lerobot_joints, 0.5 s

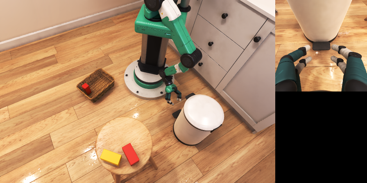R joints -62 124 92 13 -83 100, 265 267 135, 53 52 -67, 70 -71 0, 56, tips 18 -36 147, 18 36 146, -18 36 146, -18 -36 146. Torso joints 531. Camera 980 121 1300, -52 -12 -84, -26 97 2
{"j1.pos": -61.8, "j2.pos": 124.4, "j3.pos": 91.7, "j4.pos": 12.7, "j5.pos": -83.1, "j6.pos": 100.3, "grip.pos": 44, "thumb_x.pos": 18.4, "thumb_y.pos": -36.3, "thumb_z.pos": 146.8, "index_x.pos": 18.4, "index_y.pos": 35.7, "index_z.pos": 146.3, "middle_x.pos": -18.4, "middle_y.pos": 35.8, "middle_z.pos": 146.3, "ring_x.pos": -18.4, "ring_y.pos": -35.7, "ring_z.pos": 146.2, "t1.pos": 530.8}

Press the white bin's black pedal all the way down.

{"j1.pos": -58.2, "j2.pos": 128.7, "j3.pos": 77.1, "j4.pos": 10.8, "j5.pos": -78.8, "j6.pos": 96.1, "grip.pos": 24, "thumb_x.pos": 18.4, "thumb_y.pos": -22.3, "thumb_z.pos": 146.4, "index_x.pos": 18.4, "index_y.pos": 22.1, "index_z.pos": 146.3, "middle_x.pos": -18.4, "middle_y.pos": 22.3, "middle_z.pos": 146.3, "ring_x.pos": -18.4, "ring_y.pos": -22.1, "ring_z.pos": 146.3, "t1.pos": 530.7}
